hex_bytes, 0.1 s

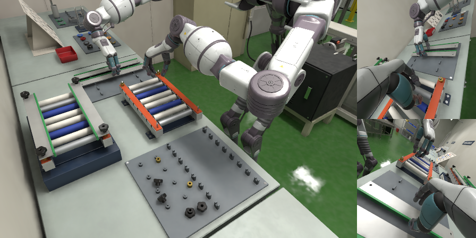R -348 670 1175, 1 100 -2, 54 -2 -84, 53, tips 21 22 153, 34 94 155, 9 95 155. L -93 594 1012, 0 100 0, 99 0 -12, 22, tips 21 -36 153, 33 -79 154, 8 -79 155. Base. Camera 723, 0 66 76, 100 0 0

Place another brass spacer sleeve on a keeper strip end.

8008008008008008008DD8008008008008008008008008006D681C80280680776DCFB800800800800800800800800800800800800
